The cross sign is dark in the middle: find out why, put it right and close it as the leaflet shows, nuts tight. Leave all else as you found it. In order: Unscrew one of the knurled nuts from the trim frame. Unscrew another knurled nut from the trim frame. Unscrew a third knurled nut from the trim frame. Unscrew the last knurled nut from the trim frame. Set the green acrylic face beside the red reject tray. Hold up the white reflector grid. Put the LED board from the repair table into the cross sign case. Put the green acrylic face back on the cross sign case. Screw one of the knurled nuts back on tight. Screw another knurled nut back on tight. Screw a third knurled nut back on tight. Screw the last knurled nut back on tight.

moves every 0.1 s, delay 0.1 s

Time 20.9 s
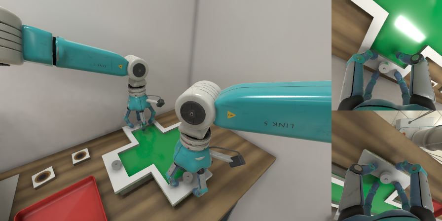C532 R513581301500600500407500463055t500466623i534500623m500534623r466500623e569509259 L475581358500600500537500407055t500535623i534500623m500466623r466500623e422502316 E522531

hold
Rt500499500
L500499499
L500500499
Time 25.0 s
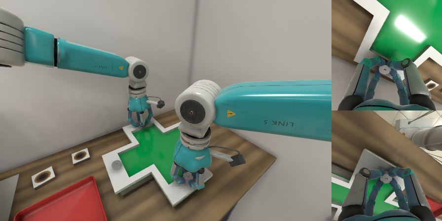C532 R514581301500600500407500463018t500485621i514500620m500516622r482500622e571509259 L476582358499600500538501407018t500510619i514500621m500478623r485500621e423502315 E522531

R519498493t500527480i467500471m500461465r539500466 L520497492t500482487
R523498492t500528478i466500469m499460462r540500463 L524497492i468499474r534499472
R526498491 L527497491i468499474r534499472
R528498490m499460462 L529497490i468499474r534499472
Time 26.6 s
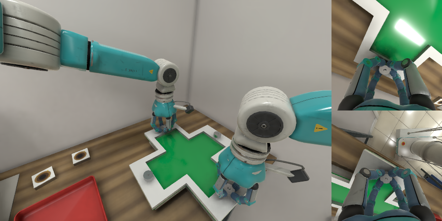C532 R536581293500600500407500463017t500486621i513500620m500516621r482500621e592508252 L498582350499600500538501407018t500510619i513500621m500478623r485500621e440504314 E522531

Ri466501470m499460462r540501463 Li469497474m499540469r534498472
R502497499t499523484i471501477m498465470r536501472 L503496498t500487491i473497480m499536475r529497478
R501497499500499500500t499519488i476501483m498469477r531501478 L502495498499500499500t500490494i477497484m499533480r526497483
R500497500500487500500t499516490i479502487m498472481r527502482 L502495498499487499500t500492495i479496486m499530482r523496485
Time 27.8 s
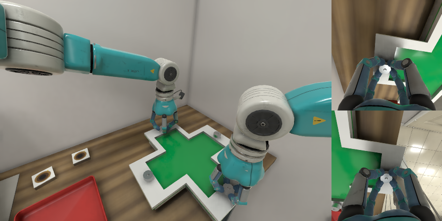C532 R536581294501600500519500402019t500484622i515500621m500517622r482500622e591499258 L498582352500600499598500518019t500511621i514500621m500478623r484500622e441507313 E522531

R497498502500444501500i488502494m497481489r518502490 L500496503500444500500t500497498i485496492m499523488r517496490e502504497
R497498501500444501500i488502494m497481489r518502490 L499496503500443500500i486496492m499523488r517496490e500504497
R497497501500444501500t499509495i488502494m497481489r518502490 L499496503501443500500i485496491m499523488r517496490
R496498501500443500500i488502494m497481489r518502490 L498496502501443500500i486496491m499523488r516496490
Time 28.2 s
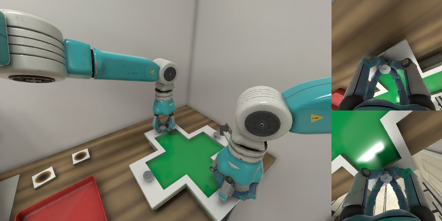C532 R536582294501600499585499447019t500484622i515500621m500517622r482500622e589495260 L497582353500600499553501585020t500511620i515500621m500478623r484500622e441509311 E522531

R496498500501443500500i489502494m497481489r518502490 L498496502501443499500i486496492m499523488r516496491
R496497500501444501500i489502495m497481490r518502491 L497496501501443499500i486496492m499523488r516496491
R496498500500444501500i489502494m497481489r518502490 L497496500501443500500t500497499i485496492m499523488r516496491
R496498499500444500500i489502495m497481489r518502491 L497496500500443500500i485496492m499523488r516496491
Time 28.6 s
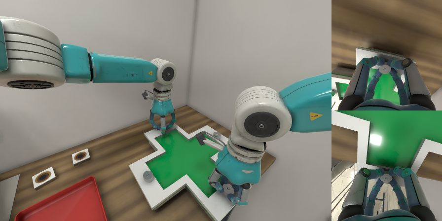C532 R535582294501600500596499527019t500484622i515500621m500517622r482500622e588491261 L496582353500600500474500596020t500511620i515500621m500478623r484500621e440511310 E522531

R496498499500444500500t499509496i489502495m497481489r518502491 L497496499500443500500i486496492m499523488r516496491
R496498498500444500500t499509496i489502495m497481489r518502490 L497496498501443500500i485496492m499523488r516496491
R496498498500443501500t499509496i489502495m497481489r518502490 L497496498501443500500i485496492m499523488r516496491
R496498498500443500500i489502495m497481489r519502490 L498496497500444500500i486496492m499523488r516496491e500511493
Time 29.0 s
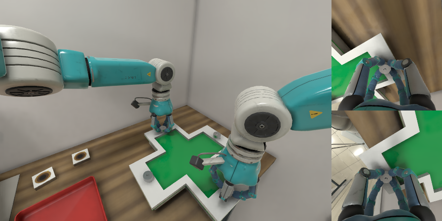C532 R535582294501600500545499589019t500484622i515500621m500516622r482500622e587488263 L495582352500600500411500545020t500512621i515500621m500478623r484500621e438515308 E522531

R497498498500444500500i489502495m497481489r518502490 L498496497500444500500i485496492m499523488r516496491
R497498498500456500500t499510495i490502495m497482489r518502490 L498496497500456500500i485496492m499523488r516496491
R497498498500478500500t499510495i489502494m497482489r518502490 L499497498500478500500i485496492m499523488r516496491
Rt499510495i489502495m497482490r518502490 Li486496492m499523488r516496491
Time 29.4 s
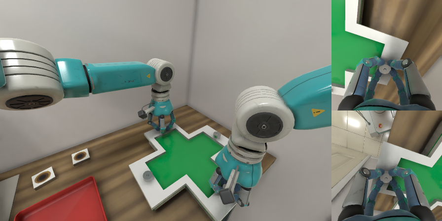C532 R535581293501600500477500597019t500484622i515500621m500516621r482500622e586486263 L495582351500600499403500477020t500511621i515500621m500478623r484500621e439518306 E522531

Rt499510495i490502495m497482490r518502490 Li486496492m499523488r516496491
Rt499510495i490502495m497482490r519502490 Li486495492m499523488r516496491
R498498499t500505498i495501498m498490496r510501496 L500496500t500499499i492498496m500512495r508498496
R499498499t500501500i499500500m500499500r501500500 L504496500t500501500i499500500m500501500r501500500
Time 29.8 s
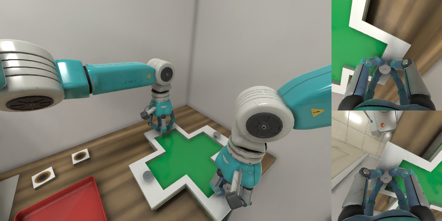C532 R535581293501600500475500597019t500484622i515500621m500516622r482500622e586486263 L495582351500600499403500476020t500512621i515500621m500478623r484500621e439518306 E522531

R500498500500512501500t500498500i501500500m500501500r499500500 L506496501501513500500t500501500i501500500m500499500r499500500
R500498500500531501500t500497500i503500500m500502500r498500500 L506497501501535499500t500502500i502500500m500497500r498500500
R501499500500544500500t500496499i504500499m500503499r497500499 L504498500500550499500t500503499i503500499m500495499r497500499
R500499499500548500500i503500500m500504500 L502498499500555500500t500506500i505500500m500495500r495500500
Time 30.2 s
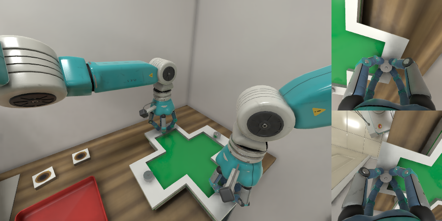C532 R535581294500600500505500600024t500481622i517500621m500518622r480500623e587487263 L497582352500600500400500508027t500517622i518500622m500476623r482500622e440515308 E522531

R500499499500549500500t500498500m500503500 L501498499500556500500t500507500i507500500m500499500r495500500
R500498499500549500500t500498501i503500501 L501499499500555500500t500507501i506500501m500501500r496500501
R501499499500549500500t500498501i504500501m500503501r498500501 L499499499500555500500t500504501i503500501m500502500
R500499499500549500500t500498501i504500502 L499499499500555500500t500501501
